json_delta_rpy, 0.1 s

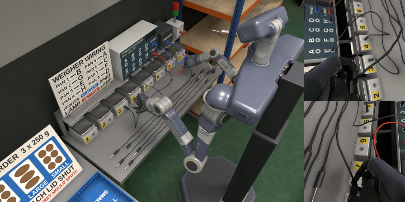R 545 -344 59, 61 -34 -72, 48 88 0, 3, tips 17 34 106, 18 58 108, 6 45 62, -10 43 56, -22 42 51. L 488 256 185, 56 43 -71, -60 80 0, 0, tips 15 -37 105, 27 -57 107, 7 -45 63, -10 -43 56, -22 -41 51. Base. Camera -145 917 1236, 42 -53 -74, -79 -62 -1

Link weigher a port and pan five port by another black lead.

{"right": {"position": {"x": 4.0, "y": 9.9, "z": -2.0}, "rotation": {"roll": -0.1, "pitch": -0.1, "yaw": 3.7}, "grip": 0.00}, "left": {"position": {"x": 1.2, "y": -11.1, "z": 13.1}, "rotation": {"roll": -0.2, "pitch": 0.1, "yaw": -3.1}, "thumb": {"thumb_x": 0.3, "thumb_y": 1.6, "thumb_z": 1.5}}}
